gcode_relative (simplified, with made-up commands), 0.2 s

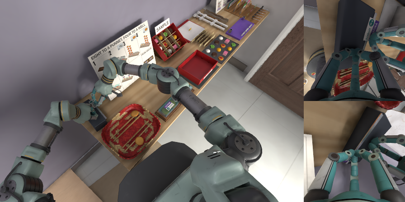R 642 0 74, -2 57 -82, -5 82 57, 0, tips 0 -7 146, 5 3 145, -5 3 146. L 596 49 73, 17 -43 -88, 72 -56 42, 0, tips 0 8 147, 3 0 145, -7 0 146. Base. Camera 109 100 873, 38 -37 -85, -63 -77 5

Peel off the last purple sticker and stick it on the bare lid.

T1 G91 G1 X0.2 Y0.0 Z2.8 A0.0 B0.0 C0.0 S34.8
T2 G91 G1 X0.0 Y0.0 Z0.0 A0.0 B0.0 C0.0 S40.1
